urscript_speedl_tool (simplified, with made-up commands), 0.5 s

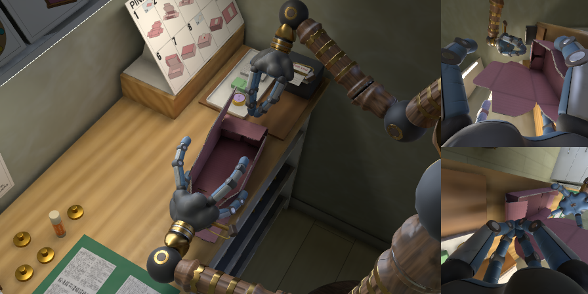R 141 1076 1043, -32 78 -54, -82 -51 -25, 0, tips 0 -8 179, 10 1 179, 1 10 181, -9 1 180. L 24 1058 814, 40 -9 91, 68 70 -23, 195, tips 0 111 176, 106 0 176, 0 -107 175, -112 0 175. Base. Camera 1983, 3 77 64, 100 -4 0

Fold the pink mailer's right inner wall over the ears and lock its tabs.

right: speedl(in_tool([-0.023, -0.027, 0.002, -0.19, 0.18, 0.01]), a=5)
right: rq_move(255)
right: set_thumb([0.000, 0.000, 0.000])
right: set_index([0.000, 0.000, 0.000])
right: set_middle([0.000, 0.000, 0.000])
right: set_ring([0.000, 0.000, 0.000])
left: speedl(in_tool([0.000, 0.000, 0.001, 0.00, 0.00, 0.00]), a=5)
left: rq_move(0)
left: set_thumb([0.000, 0.000, 0.000])
left: set_index([0.000, 0.000, 0.000])
left: set_middle([0.000, 0.000, 0.000])
left: set_ring([0.000, 0.000, 0.000])
set_base([0.000, 0.000, 0.000])
